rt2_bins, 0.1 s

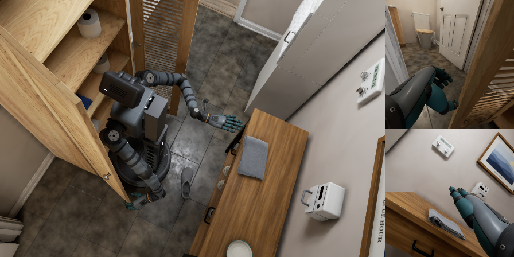R -479 -200 899, -76 -5 -64, -64 -4 77, 30, tips 56 104 74, 27 143 96, 4 153 102, -17 144 98, -40 123 85. L -102 360 546, 71 -5 -70, -19 -97 -12, 48, tips 14 -15 124, 23 -79 126, 4 -77 125, -12 -74 122, -28 -77 110. Camera -346 549 2402, 4 -39 -92, -91 -39 13

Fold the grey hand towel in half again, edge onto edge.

0 128 128 128 128 128 128 176 128 128 128 128 128 128 128 128 128 128 128 128 128 128 128 129 128 127 128 128 128 126 129 127 128 128 128 128 128 128 128 128 128 128 128 128 128
